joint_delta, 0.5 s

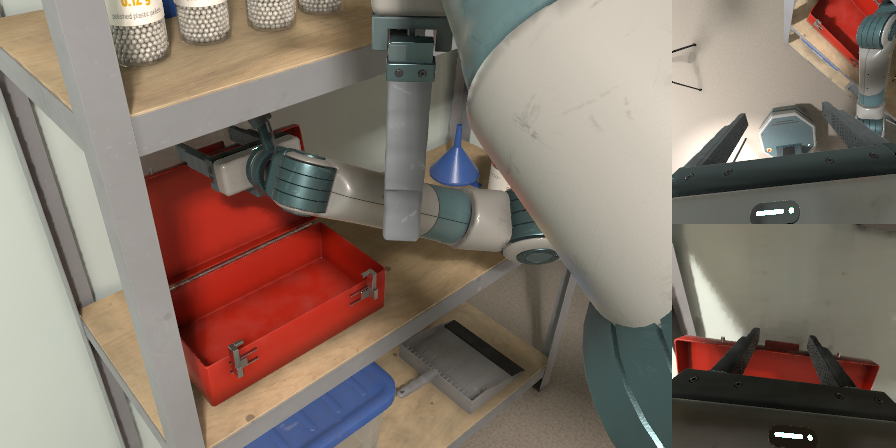R joints 50 20 -24 70 -36 -68 -118, 899 -482 878, 69 -70 -17, -71 -70 0, 82. L joints 107 3 -69 71 100 -115 73, 600 -53 1091, 0 0 -100, 0 -100 0, 128. Torso joints 555. Camera 608 364 1336, 9 -81 -58, -99 -10 -1

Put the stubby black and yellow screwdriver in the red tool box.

R450504494616495426466500
